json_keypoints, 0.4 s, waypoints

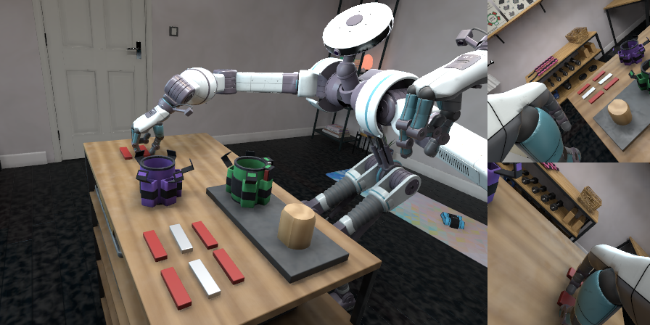R 916 -65 20, 3 -17 -98, 98 20 0, 7, tips 22 40 151, 23 82 153, 9 54 89. L 499 671 304, 0 0 -100, -100 0 0, 19, tips 22 -31 153, 22 -86 155, 8 -54 93. Camera 980 1054 463, -34 -86 -39, -94 33 10
{"right": {"points": [911.8, -44.9, 138.6, 902.1, -68.1, 20.4, 929.0, -62.7, 20.4], "thumb": [22.3, 39.9, 151.3], "index": [23.1, 81.6, 153.2], "middle": [8.7, 54.0, 89.1]}, "left": {"points": [498.7, 670.8, 423.8, 479.2, 670.7, 303.8, 518.0, 670.8, 303.8], "thumb": [21.6, -30.6, 153.5], "index": [22.4, -85.7, 155.0], "middle": [8.2, -54.0, 92.9]}}

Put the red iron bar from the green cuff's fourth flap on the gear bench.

{"right": {"points": [907.9, -41.9, 162.0, 892.8, -67.5, 43.8, 934.4, -57.8, 44.2], "thumb": [21.2, 26.1, 153.4], "index": [22.2, 89.4, 155.2], "middle": [8.7, 54.0, 91.5]}, "left": {"points": [498.5, 670.8, 423.8, 479.0, 670.6, 303.9, 518.0, 670.7, 303.8], "thumb": [21.7, -30.3, 153.6], "index": [22.2, -85.5, 155.0], "middle": [8.1, -54.1, 93.3]}}
